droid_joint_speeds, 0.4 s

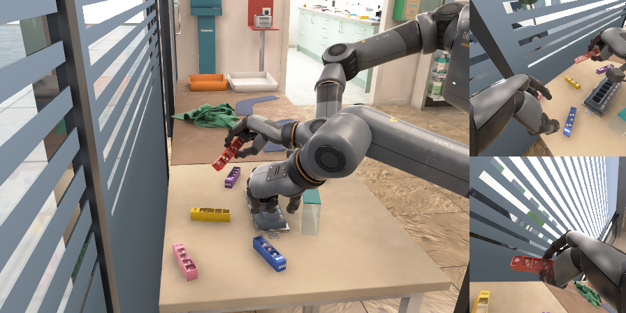R joints 67 27 -95 86 -4 -101 126, 665 -52 180, 66 -29 -69, 56 -42 71, 8, tips 16 28 123, 25 59 124, 6 45 63, -14 43 56. L joints 23 55 -20 105 73 -61 20, 598 217 174, -13 -40 -91, -95 31 0, 28, tips 17 -15 124, 26 -77 125, 6 -44 75, -13 -40 67. Torso joints 697. Base. Camera 693 850 552, -3 -91 -40, -100 3 1

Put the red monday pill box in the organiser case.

[0.15, 0.20, -0.35, 0.24, -0.30, 0.24, -0.22, 1.00, 0.000, 0.000, 0.000, 0.000, 0.000, 0.000, 0.000, 0.000, 0.000, 0.000, 0.000, 0.000, 0.00, 0.00, 0.00, 0.00, 0.00, 0.00, 0.00, 0.71, 0.000, 0.000, 0.000, 0.000, 0.000, 0.000, 0.000, 0.000, 0.000, 0.000, 0.000, 0.000, 0.000, 0.000, 0.000, 0.000]
